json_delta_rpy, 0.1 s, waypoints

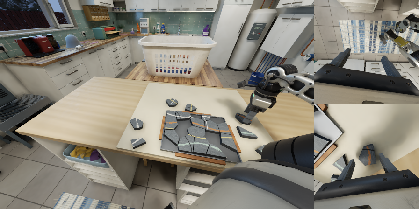R 209 -587 50, 0 0 -100, 41 -91 0, 71. L 289 341 115, 1 -1 -100, -77 -64 0, 92. Base. Head -29 40. Camera 114 -42 412, 67 -38 -64, -49 -87 0

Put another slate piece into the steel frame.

{"right": {"position": {"x": 0.3, "y": -0.1, "z": -6.3}, "rotation": {"roll": -0.2, "pitch": 0.0, "yaw": 0.3}}, "left": {"position": {"x": -0.7, "y": 0.7, "z": -0.9}, "rotation": {"roll": 0.0, "pitch": 0.5, "yaw": -0.4}}, "head": {"pan": 0.7, "tilt": 0.0}}
